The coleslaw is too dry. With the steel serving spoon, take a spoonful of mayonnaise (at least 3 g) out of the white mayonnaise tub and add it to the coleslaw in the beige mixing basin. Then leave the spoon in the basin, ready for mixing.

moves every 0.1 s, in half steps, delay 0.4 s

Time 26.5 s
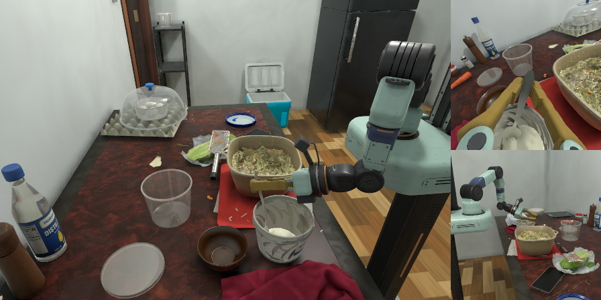C531 R513599374411534531544543579011e571529364

R500496498506500502500
R498492494508500500500
R496500490500492494500
R494510488489486486500
R496518490487482482500
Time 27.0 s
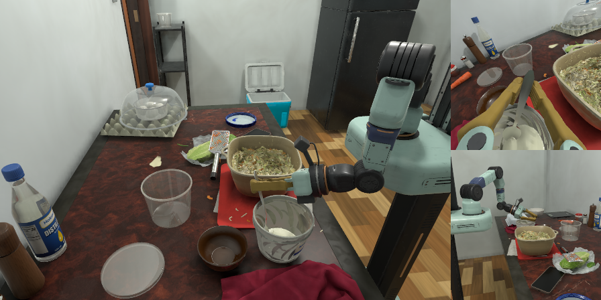C531 R513599374411534531544543579011e571529364

R498516490489482480500
R504512488495480482500
R509506484501480486500
R515500483510482490500
R518492487514484493500
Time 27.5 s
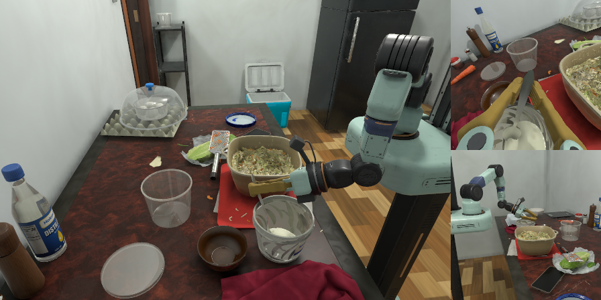C531 R512600371412542522540542581012e571526367

R508476500512492502500
R496462510510504512500
R489464514511512518500
R488476512513516522500
R490484510515518525500
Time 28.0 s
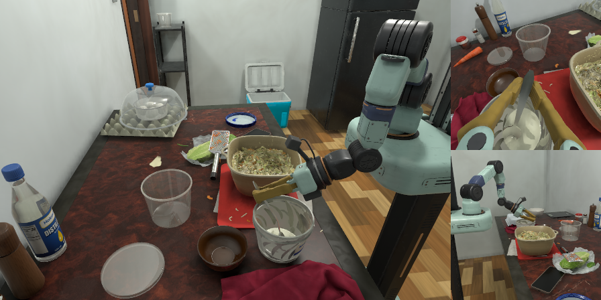C531 R514601368415552509531534589011e572521370

R490488508515516523500
R492500506511512518500
R494512506504510512500
R500516508496506504500
R506516508486502497500
